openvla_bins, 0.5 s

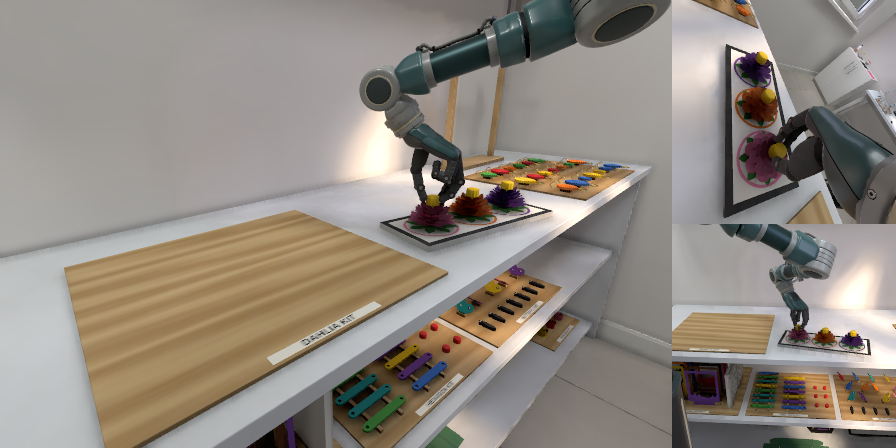R 190 -57 671, 2 94 34, 100 1 -9, 20, tips 15 27 124, 24 62 125, 6 61 125, -10 42 58, -22 41 52. Base. Camera 261, -2 -94 -35

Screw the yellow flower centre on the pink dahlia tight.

128 128 128 128 170 143 12 128 128 128 128 128 128 128 128 128 128 129 127 128 128 128 128 128 128
